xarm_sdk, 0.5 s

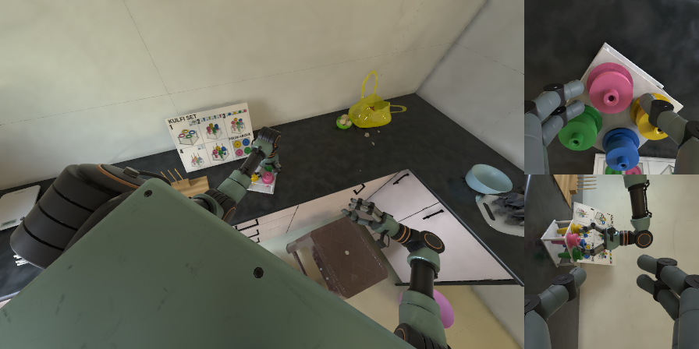R 479 -103 251, 0 100 0, 0 0 100, 52, tips 0 -35 146, 12 34 147, -12 34 147. L 518 258 132, -2 -1 -100, -81 59 1, 57, tips 0 38 145, 12 -36 146, -12 -36 146. Base. Head 32 57. Camera 114 37 837, 46 29 -84, 53 -85 0
right.set_servo_cartesian([478.6, -102.9, 251.1, 90.1, -0.1, 179.9])
right.set_gripper_position(354)
right.move_thumb(0.0, -35.3, 145.7)
right.move_index(11.5, 34.2, 146.7)
right.move_middle(-11.5, 34.3, 147.0)
left.set_servo_cartesian([517.5, 257.8, 132.1, 179.3, -1.4, -126.0])
left.set_gripper_position(383)
left.move_thumb(0.0, 37.6, 145.1)
left.move_index(11.5, -36.4, 146.4)
left.move_middle(-11.5, -36.4, 146.1)
base.move(0.0, 0.0, 0.0)
head.move(31.9, 57.0)

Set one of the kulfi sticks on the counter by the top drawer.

right.set_servo_cartesian([478.7, -103.0, 251.1, 90.1, -0.1, 179.9])
right.set_gripper_position(356)
right.move_thumb(0.0, -35.6, 145.7)
right.move_index(11.5, 34.5, 146.8)
right.move_middle(-11.5, 34.5, 147.0)
left.set_servo_cartesian([524.9, 254.6, 169.2, 182.8, -4.3, -123.8])
left.set_gripper_position(386)
left.move_thumb(0.0, 37.9, 145.2)
left.move_index(11.5, -36.8, 146.4)
left.move_middle(-11.5, -37.2, 146.2)
